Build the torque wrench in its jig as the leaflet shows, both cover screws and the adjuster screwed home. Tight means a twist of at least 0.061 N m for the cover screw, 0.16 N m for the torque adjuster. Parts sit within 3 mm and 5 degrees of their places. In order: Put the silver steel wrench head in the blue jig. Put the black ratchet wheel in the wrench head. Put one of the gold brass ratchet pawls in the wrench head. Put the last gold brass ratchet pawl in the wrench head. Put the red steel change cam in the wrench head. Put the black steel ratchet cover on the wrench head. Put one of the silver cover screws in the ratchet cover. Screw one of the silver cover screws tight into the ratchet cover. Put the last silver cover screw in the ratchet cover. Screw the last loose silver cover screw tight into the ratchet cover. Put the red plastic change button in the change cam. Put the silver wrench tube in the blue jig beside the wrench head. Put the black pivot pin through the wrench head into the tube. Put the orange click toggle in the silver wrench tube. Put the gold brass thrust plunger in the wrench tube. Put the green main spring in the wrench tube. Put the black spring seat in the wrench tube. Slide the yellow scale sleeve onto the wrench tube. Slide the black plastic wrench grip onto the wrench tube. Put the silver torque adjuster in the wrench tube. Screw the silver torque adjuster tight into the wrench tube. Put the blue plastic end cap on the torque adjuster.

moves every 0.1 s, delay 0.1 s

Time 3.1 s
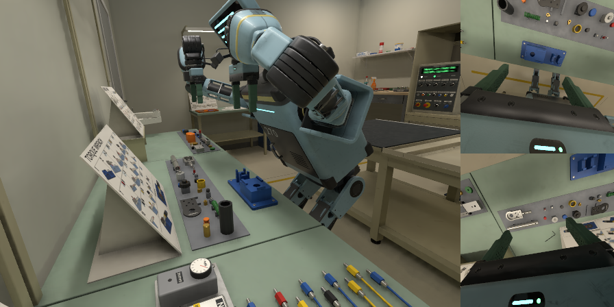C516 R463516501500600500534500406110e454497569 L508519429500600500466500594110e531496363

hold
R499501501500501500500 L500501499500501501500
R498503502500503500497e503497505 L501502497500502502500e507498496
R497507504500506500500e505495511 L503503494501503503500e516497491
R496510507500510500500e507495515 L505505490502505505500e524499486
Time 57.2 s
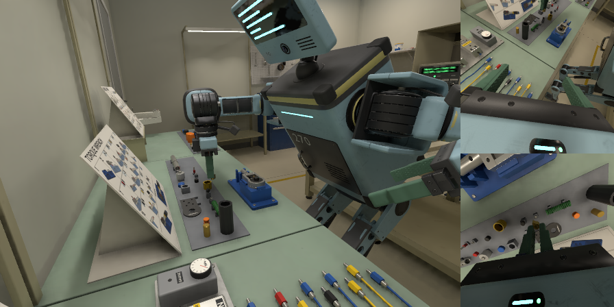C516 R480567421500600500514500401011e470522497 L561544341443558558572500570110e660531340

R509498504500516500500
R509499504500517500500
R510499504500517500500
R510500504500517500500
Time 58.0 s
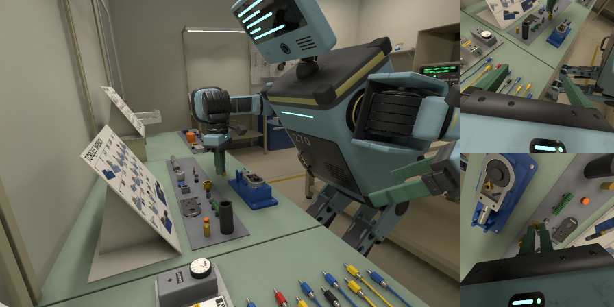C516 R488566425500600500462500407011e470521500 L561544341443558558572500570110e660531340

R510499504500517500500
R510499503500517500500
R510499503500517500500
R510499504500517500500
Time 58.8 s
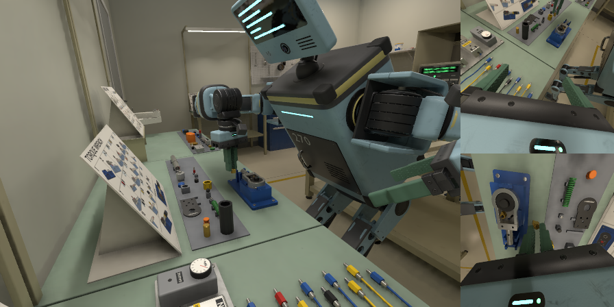C516 R497565429500600500421500439011e470520501 L561544341443558558572500570110e660531340

R509499504500517500500
R509500504500517500500
R510500504500517500500
R510500503500517500500
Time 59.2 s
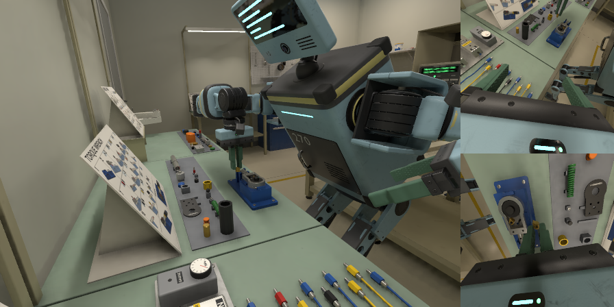C516 R501565431500600500407500462011e470519501 L561544341443558558572500570110e660531340

R510500503500517500500
R510500503500517500500
R509499504500517500500
R510500504500516500500
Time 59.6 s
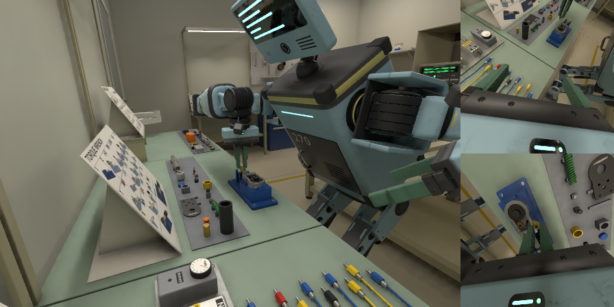C516 R505565433500600500401500488011e470519501 L561544341443558558572500570110e660531340

R510501503500517500500
R509502503500516499500
R508504503500510499500
R507506503500504500500
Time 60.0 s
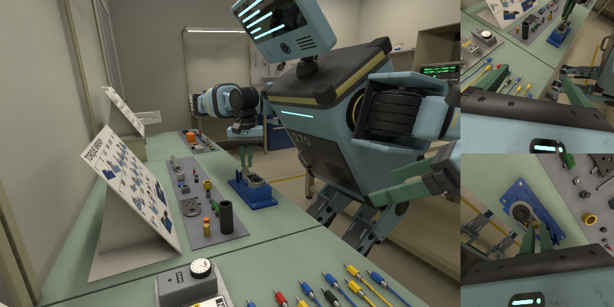C516 R509566434500600499401501513011e470519501 L561544341443558558572500570110e660531340

R504507502
R501507501
R500505500
R500503499
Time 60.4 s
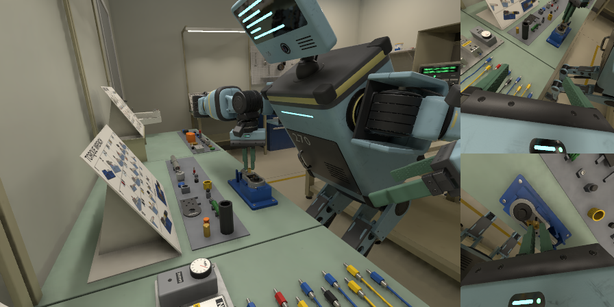C516 R511568435500600500401500517011e470520501 L561544341443558558572500570110e660531340

R500503499
R500503500500501500500
R500502500
R500502500
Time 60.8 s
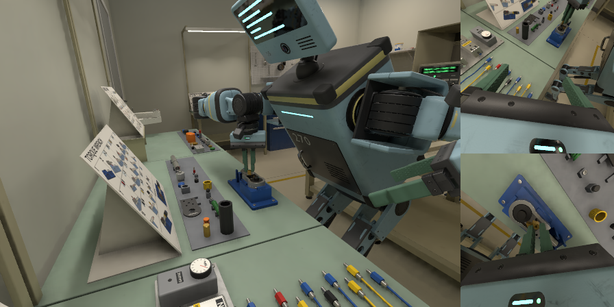C516 R511570435500600500402501517011e470521500 L561544341443558558572500570110e660531340

hold
hold
hold
R500500500500499500500
R500501500
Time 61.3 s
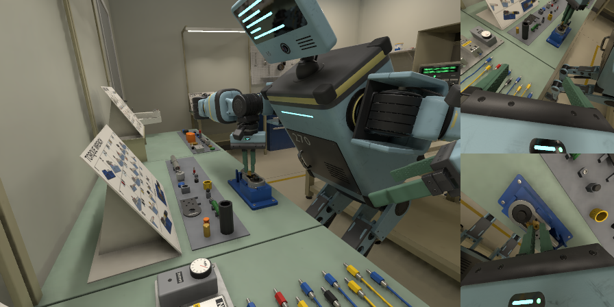C516 R511570435500600500402501518011e470522501 L561544341443558558572500570110e660531340

R500501500500499500500
R500501500
R499501499500499500500
R499502499
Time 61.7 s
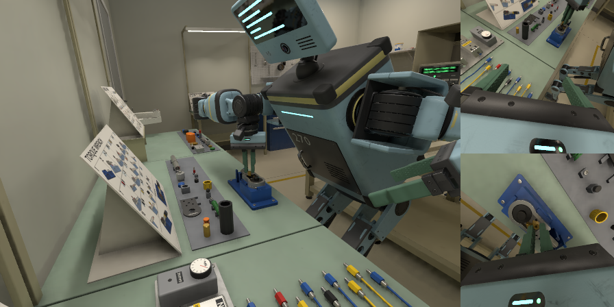C516 R511571435500600499401501516011e470522501 L561544341443558558572500570110e660531340

R500503500
R501503500
R501503500
R500504501
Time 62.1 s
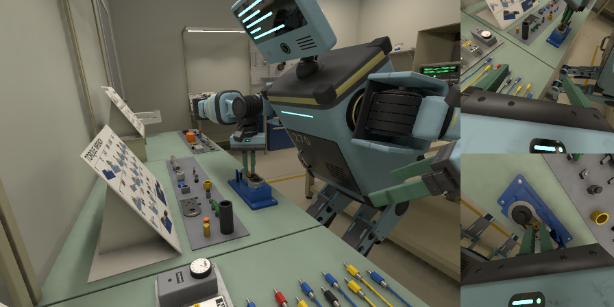C516 R511572435501600499401501516011e470523500 L561544341443558558572500570110e660531340

R500503501
R500502500
hold
hold
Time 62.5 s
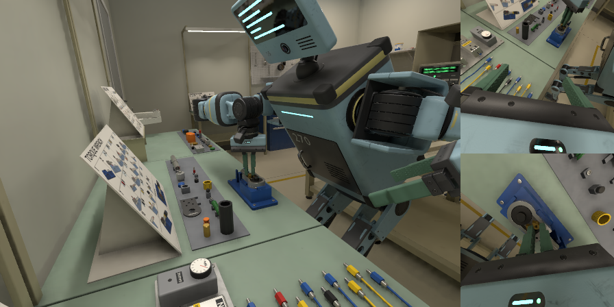C516 R511573435501600499401501516011e470523500 L561544341443558558572500570110e660531340

hold
R500500500500500500514
R500500500500500500506
hold
hold
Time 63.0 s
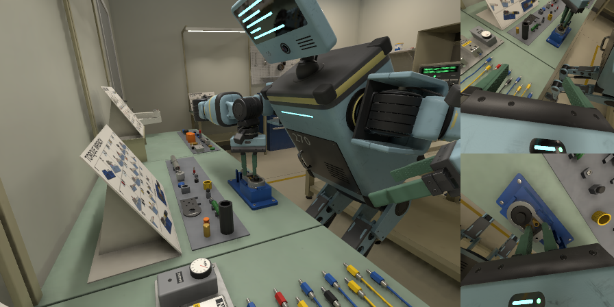C516 R511573435501600500401501516017e470523500 L561544341443558558572500570110e660531340

hold
hold
R500498500e500494500
R500494500500500500505e500492500
R500492500
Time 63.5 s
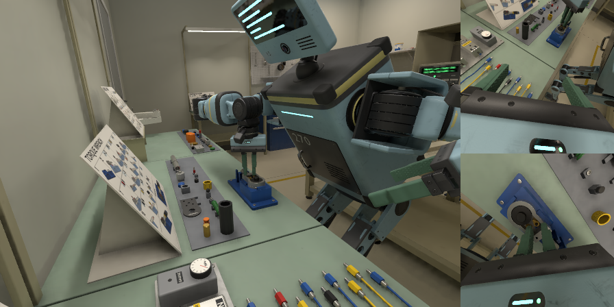C516 R511572435500600500401500516019e470522500 L561544341443558558572500570110e660531340

R500492500
R500494500
hold
hold
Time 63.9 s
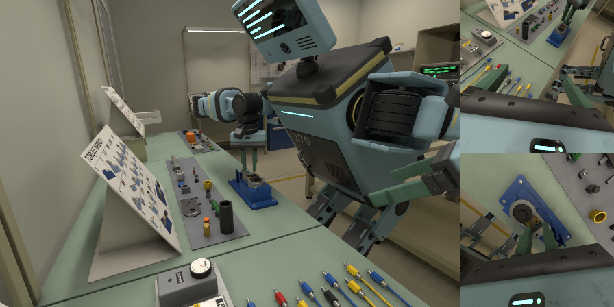C516 R511569435500600499401501516022e470520500 L561544341443558558572500570110e660531340

R500500500
hold
R499499501
R497496503500499500500
R492493507500498500500
R486492512500496500500
R481492517500495500503
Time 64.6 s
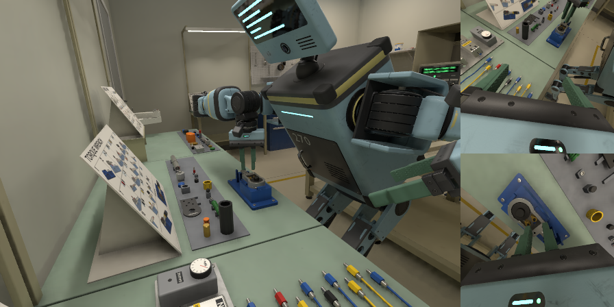C516 R509568436501600500401501514022e470519503 L561544341443558558572500570110e660531340

R478495522500494500500
R477499525500493500495
R476501526500493500500
R476502525501494500500
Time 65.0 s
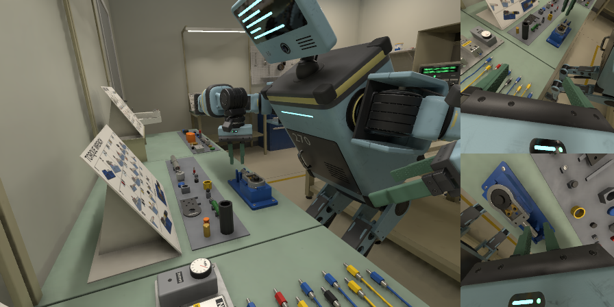C516 R500566445501600499400501505023e469520516 L561544341443558559572500570110e660531340

R476502525501494500500
R476501526500493501500
R476501526500493501500e510498532
R476501526500494500500
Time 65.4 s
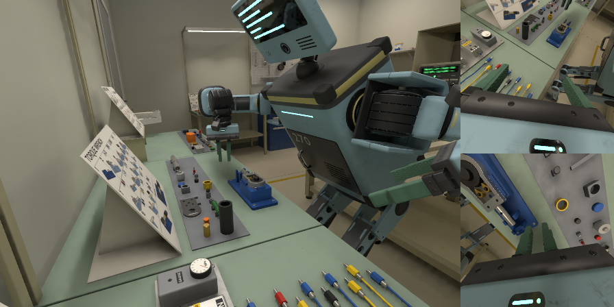C516 R488566456500600500400500494020e472521531 L561544341443558559572500570110e660531340

R475500525500494500500
R476501525500493500503
R476501526500493500500
R476501526501494500496
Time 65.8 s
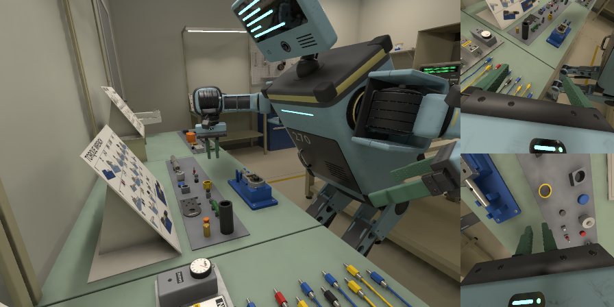C516 R477567467501600499401500484022e476521544 L561544341443558559572500570110e661530340

R475500526501494501500
R476501526500494501500
R476503526500494500500
R476506525500493500500
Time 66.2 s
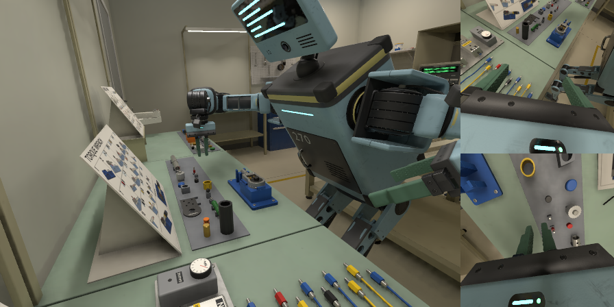C516 R466567478500600500403500475018e481522554 L561544341443558559572500570110e661530340

R477511524500494500500
R482516519500496500503
R489520511
R494519505500499501497
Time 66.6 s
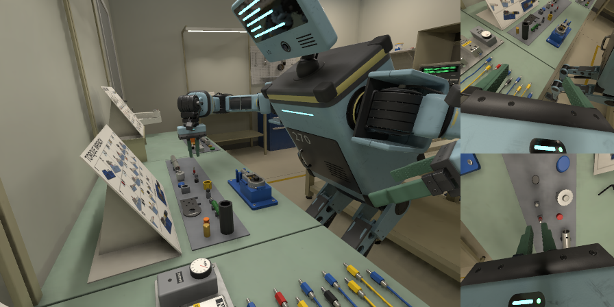C516 R456572488501600500406501467019e485524559 L561544341443558558572500570110e661530340

R498514502
R500508500
R500505499
R500503499
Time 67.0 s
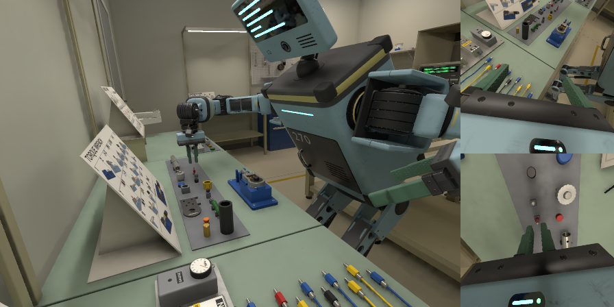C516 R454578490500600500406500466016e486526560 L561544341443558558572500570110e661530340

R500503500
R500503500
R500503500
hold
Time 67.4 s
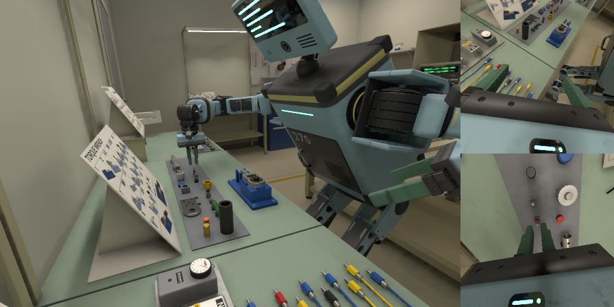C516 R454580489500600500406500466016e486527560 L561544341443558558572500570110e661530340

hold
R500500500
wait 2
R500501500
R500502500500500500503
R500503500
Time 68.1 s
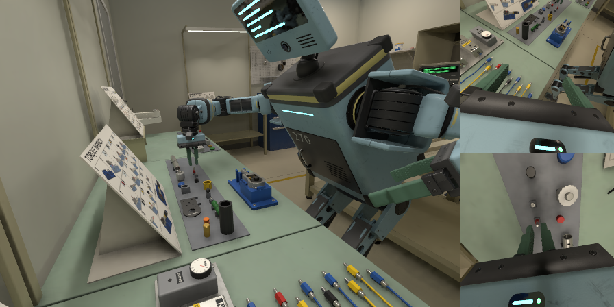C516 R454580489500600500406500466017e486527560 L561544341443558558572500570110e661530340

R500504499501500500494
R500506499e498498499
R500507500
R500505501
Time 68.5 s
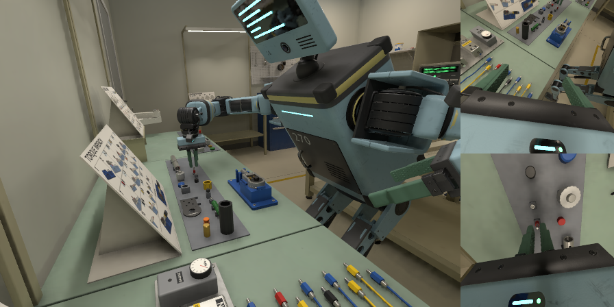C516 R454583489500600501406500466013e485527560 L561544341443558558572500570110e661530340

R500504500
R500504500
R500502500500500500503
R500501500
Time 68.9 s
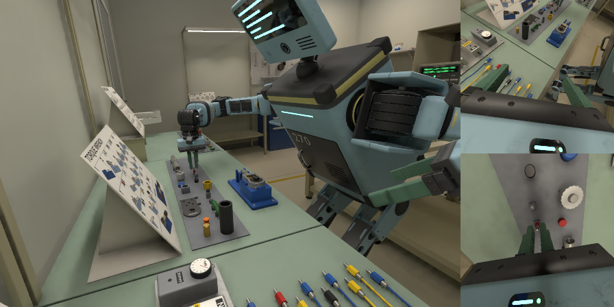C516 R454584489500600500406500466013e485528560 L561544341443558558572500570110e660531340

R500500500500500500487
hold
hold
hold
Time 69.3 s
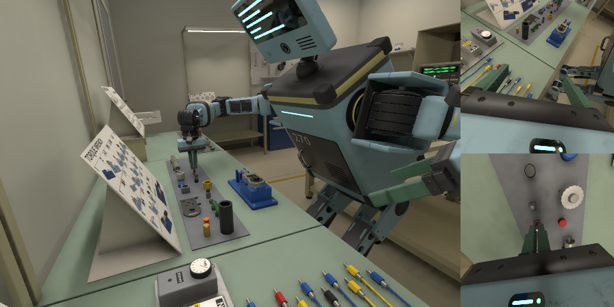C516 R454584489500600501406500466005e485528560 L561544341443558558572500570110e660531340

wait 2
R500499500
R500497500
R500496500
R500496500
R500496499
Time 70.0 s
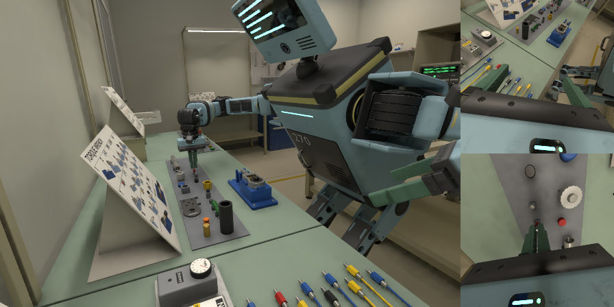C516 R454583489500600500406500466005e485527560 L561544341443558558572500570110e660531340

R500496499
R500495500
R500492500
R500484500
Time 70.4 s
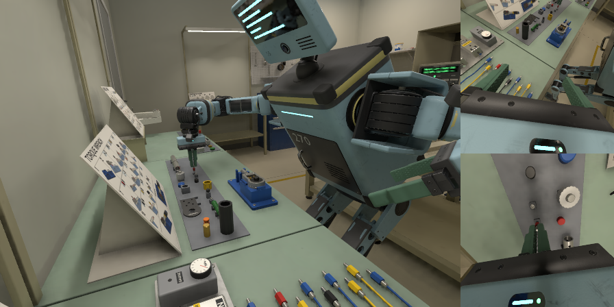C516 R454581489500600501406500466005e485527560 L561544341443558558572500570110e660531340

R501477499
R502472496
R505471493
R512475488
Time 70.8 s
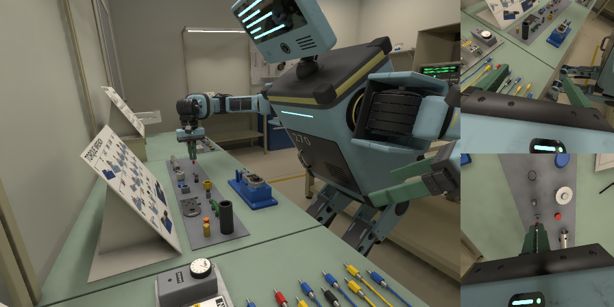C516 R455572488500600500406500466005e485524559 L561544341443558558572500570110e660531340

R518483483
R522491480
R524496479e492495488
R525498478
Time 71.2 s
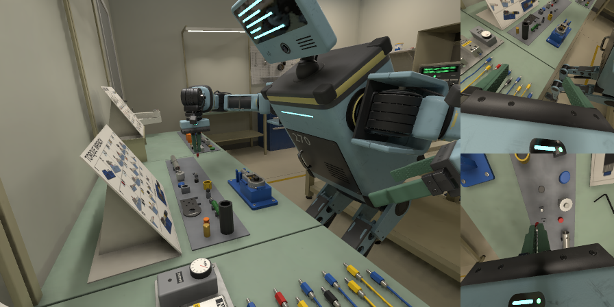C516 R462564482500600501406500466005e482521555 L561544341443558558572500570110e660531340

R524499478
R523499477
R523499476
R523498476
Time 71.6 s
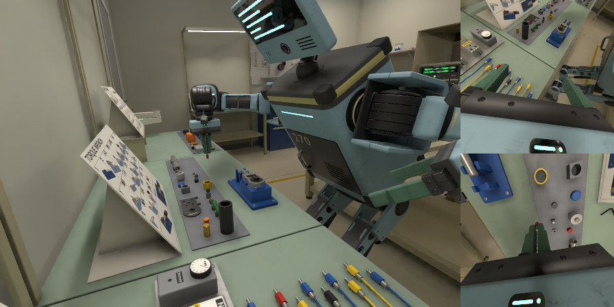C516 R473563472500600501406500466005e478520548 L561544341443558558572500570110e660531340

R523498477
R523498476
R523498476e490495474
R523498476e491493473
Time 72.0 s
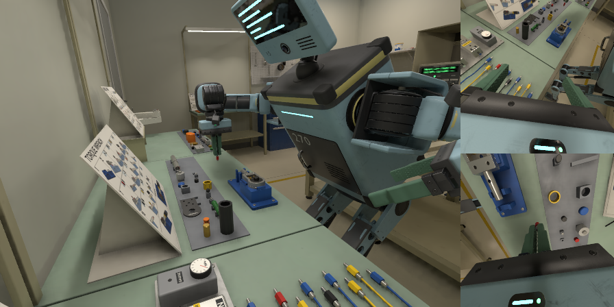C516 R484562462500600501406500466005e473520537 L561544341443558558572500570110e660531340

R524497476
R524497476
R524498476
R525498476
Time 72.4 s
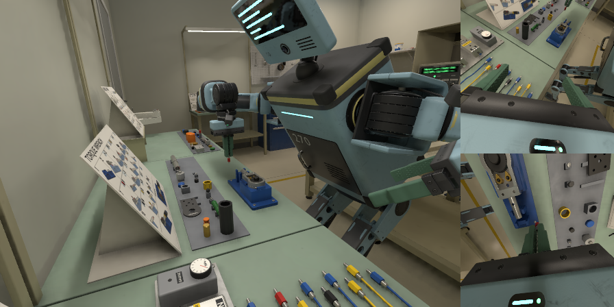C516 R495561452500600501406500466005e470517524 L561544341443558558572500570110e660531340

R525498476
R524500477
R523503478
R517511483
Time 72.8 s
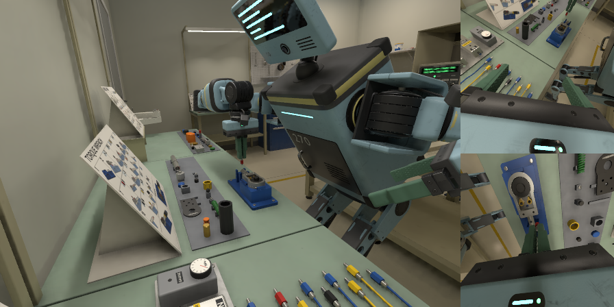C516 R506561442500600501406500466005e469516508 L561544341443558558572500570110e660531340

R510517490
R504516496
R502511499499500500500
R501506500
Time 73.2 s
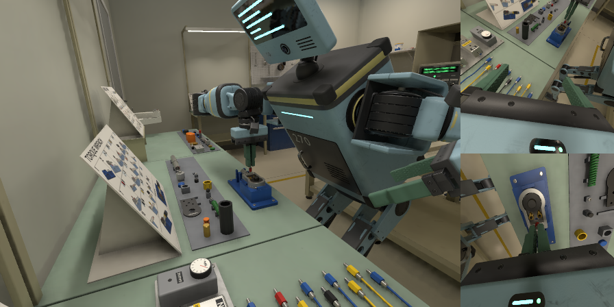C516 R512567437500600501406500466005e470519501 L561544341443558558572500570110e660531340

R500503501
R499503501
R499503500
hold
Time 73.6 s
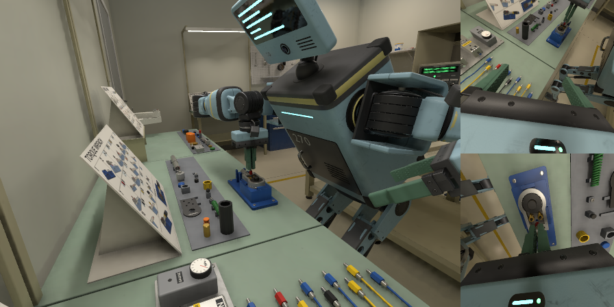C516 R512569437500600500406500466005e470520501 L561544341443558558572500570110e660531340

hold
hold
R501501500
R501502500
R500502500
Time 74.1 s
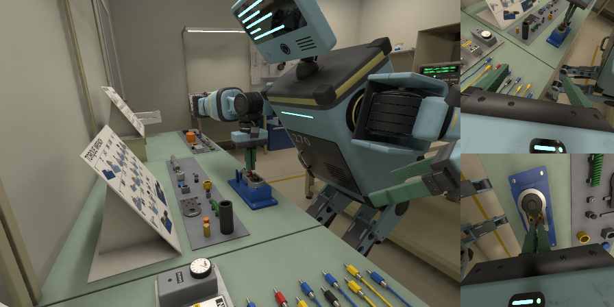C516 R512569437500600500406500466005e470520501 L561544341443558558572500570110e660531340

R500502500e500497501
R500502500
R500502500
hold
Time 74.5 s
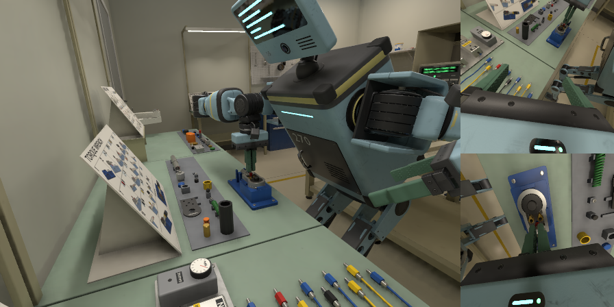C516 R512570437500600500406500466005e470520501 L561544341443558558572500570110e660531340

R500501500
R500502500
R500504500
R500504500
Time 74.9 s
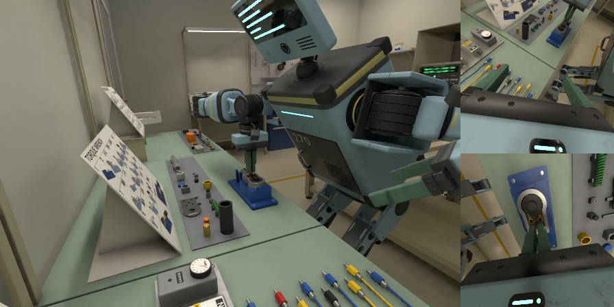C516 R512571437500600500406500466005e470520501 L561544341443558558572500570110e660531340

R500504501
R501504501
R500504500
R500502500
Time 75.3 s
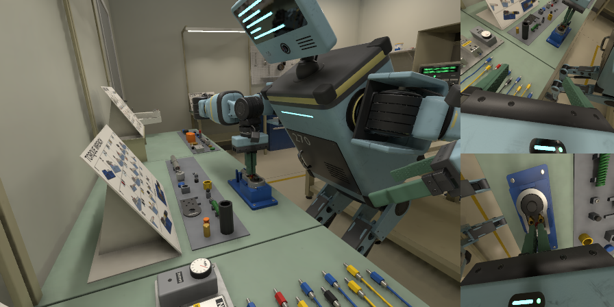C516 R512573437500600500406500466005e470522501 L561544341443558558572500570110e660531340

R500502500
hold
hold
R500502500500500500515
R500502500500500500506
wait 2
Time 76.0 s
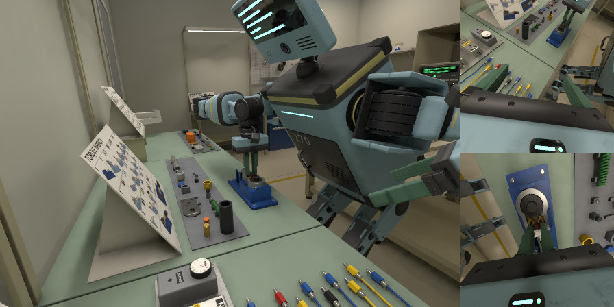C516 R512574437500600500406500466011e470522501 L561544341443558558572500570110e660531340

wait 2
R500498500500500500503
R501495500
R501493500500500500506
R500492500
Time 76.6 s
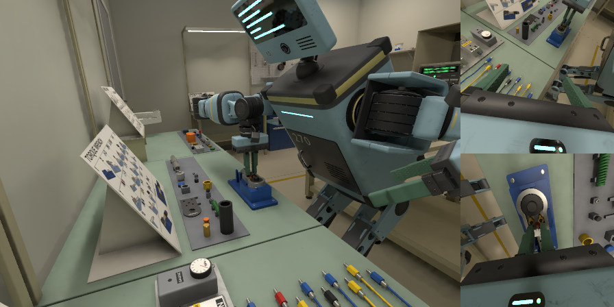C516 R512573437500600500406500466014e470521501 L561544341443558558572500570110e660531340

R500492500500500500503
R500492500
R500494500
hold
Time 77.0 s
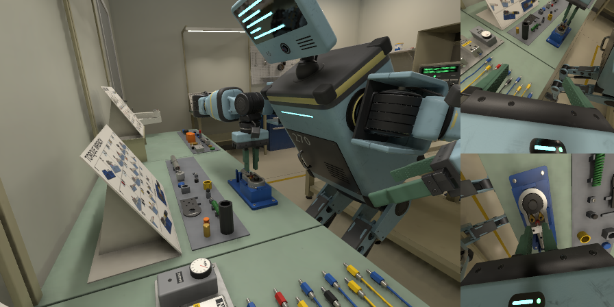C516 R512569437500600500406500466020e470519501 L561544341443558558572500570110e660531340

hold
hold
R496499499
R492497497501500500504
